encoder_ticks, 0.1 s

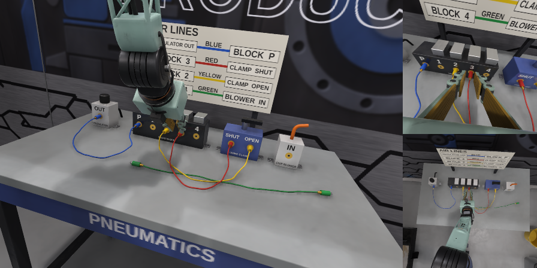R joints 12 52 113 -19 -35 6, 970 -138 958, 75 3 -66, 4 -100 0, 27. Torso joints 228. Camera 271 -383 1241, 90 20 -38, 26 -96 11
2186,2638,3339,1829,1651,2118,27,228

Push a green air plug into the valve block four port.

2221,2627,3349,1661,1636,2169,27,228
